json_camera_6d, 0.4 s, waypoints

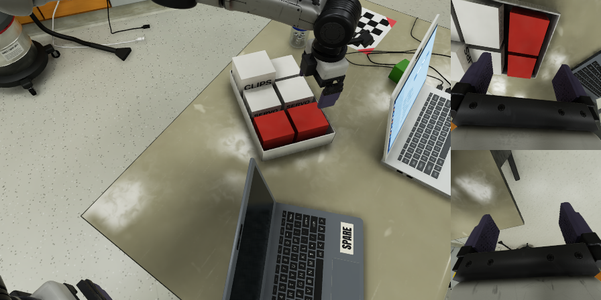R -181 222 367, 3 52 86, -67 65 -37, 94. L 213 -149 730, 3 52 86, 27 82 -50, 94. Base. Camera 735, -3 -52 -86
{"right": {"position": [-0.181, 0.222, 0.367], "rotation": [0.743, 0.561, -0.366, -0.669, 0.647, -0.365], "gripper": 0.094}, "left": {"position": [0.213, -0.149, 0.730], "rotation": [0.963, -0.245, 0.113, 0.268, 0.821, -0.504], "gripper": 0.094}, "base": [0.000, 0.000, 0.000]}

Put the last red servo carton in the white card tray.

{"done": true}
